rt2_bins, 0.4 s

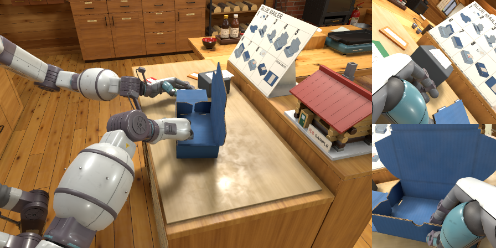R 695 -51 848, 18 67 -72, 96 -26 -1, 0, tips 21 48 152, 29 65 154, 6 66 154. L 813 214 836, 74 -62 -26, -63 -78 7, 44, tips 21 -26 153, 30 -90 154, 6 -90 154. Base. Camera 538 -760 1388, 21 79 -57, 96 -26 -1

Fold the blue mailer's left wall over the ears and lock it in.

0 130 132 122 110 131 127 255 128 128 128 128 128 128 128 128 128 128 128 128 128 128 128 160 128 128 128 128 128 128 128 128 128 128 128 128
